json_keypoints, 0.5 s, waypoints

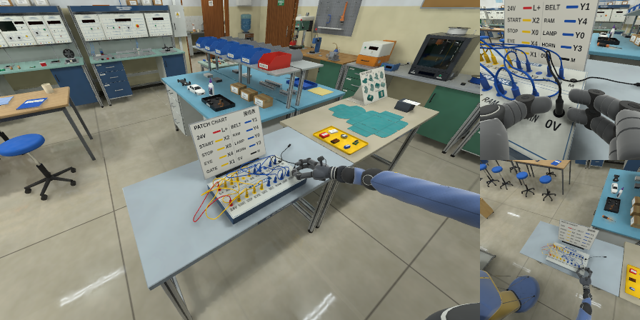R 840 -484 73, 72 62 -33, 64 -77 -3, 22, tips 0 -23 158, 15 21 160, -15 21 160. Base. Head -13 38. Camera 139 -29 751, 77 -17 -62, -22 -97 -1
{"arm": {"points": [754.1, -558.3, 111.8, 826.9, -468.5, 73.4, 853.7, -500.5, 72.0], "thumb": [0.0, -22.9, 158.1], "index": [15.2, 21.4, 160.2], "middle": [-15.2, 21.3, 159.8]}, "base": [0.0, 0.0, 0.000], "head": [-0.226, 0.665]}

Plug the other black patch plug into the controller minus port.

{"arm": {"points": [713.7, -590.6, 178.5, 783.9, -501.9, 133.1, 811.1, -534.3, 131.7], "thumb": [0.0, -23.0, 158.1], "index": [15.2, 21.0, 160.0], "middle": [-15.2, 22.1, 159.9]}}
